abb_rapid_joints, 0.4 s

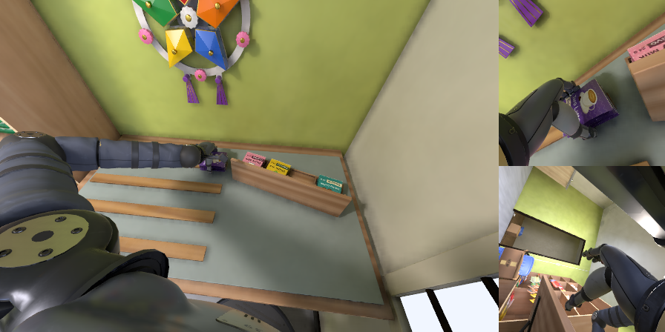R joints -1 14 -87 87 128 -44 155, -10 203 -26, 7 100 -1, -94 7 33, 96, tips 15 -12 123, 21 106 124, 4 106 125, -13 107 122, -28 104 102. L joints 61 74 -92 110 16 -53 91, 527 405 35, 18 7 -98, -92 -34 -19, 79, tips 16 2 124, 21 -93 125, 4 -92 126, -12 -92 121, -28 -94 107. Torso joints 734. Base. Head 26 49. Camera 121 34 602, 60 29 -75, 44 -90 0
T_ROB_R: MoveAbsJ [-0.9,14.3,-87.2,86.5,128.1,-44.3,155.2], vmax, fine, tool0;
T_ROB_R: g_MoveTo 96.0;
T_ROB_R: Set_thumb [15.0,-12.0,123.1];
T_ROB_R: Set_index [21.1,105.7,124.2];
T_ROB_R: Set_middle [4.0,106.2,125.3];
T_ROB_R: Set_ring [-12.5,106.7,121.6];
T_ROB_R: Set_little [-28.2,104.4,102.2];
T_ROB_L: MoveAbsJ [61.3,74.1,-92.1,110.4,16.0,-52.7,91.0], vmax, fine, tool0;
T_ROB_L: g_MoveTo 79.4;
T_ROB_L: Set_thumb [15.7,1.7,124.4];
T_ROB_L: Set_index [20.9,-93.1,125.4];
T_ROB_L: Set_middle [3.7,-92.3,125.5];
T_ROB_L: Set_ring [-12.5,-92.4,121.2];
T_ROB_L: Set_little [-27.5,-94.4,107.2];
Set_torso [733.6];
Set_base [0.0,0.0,0.0];
Set_head [25.8,48.6];

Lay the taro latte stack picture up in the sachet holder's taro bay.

T_ROB_R: Set_thumb [14.9,-11.9,123.1];
T_ROB_R: Set_index [21.1,105.6,124.3];
T_ROB_R: Set_middle [3.9,106.2,125.3];
T_ROB_R: Set_ring [-12.6,106.7,121.6];
T_ROB_R: Set_little [-28.2,104.3,102.2];
T_ROB_L: MoveAbsJ [62.3,75.1,-91.3,111.9,17.7,-53.6,89.4], vmax, fine, tool0;
T_ROB_L: g_MoveTo 64.1;
T_ROB_L: Set_thumb [14.0,-20.8,124.4];
T_ROB_L: Set_index [20.9,-84.0,126.4];
T_ROB_L: Set_middle [4.7,-89.4,125.5];
T_ROB_L: Set_ring [-12.0,-87.8,121.3];
T_ROB_L: Set_little [-27.5,-90.4,108.2];
Set_base [0.1,0.0,0.0];
